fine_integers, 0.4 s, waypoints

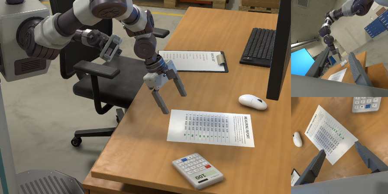R 433 -450 124, 35 -26 -90, -91 -32 -26, 90. L 372 -97 196, -37 -87 34, -62 -4 -78, 56. Camera -318 -1574 913, 43 76 -50, 87 -49 0
43252,-44980,12423,24533,-18241,7062,9000,37158,-9724,19565,1391,-14602,18321,5560

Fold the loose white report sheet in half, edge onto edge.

43682,-44479,10351,26096,-14089,7842,8999,39475,-8648,17706,6319,-11223,16354,5560
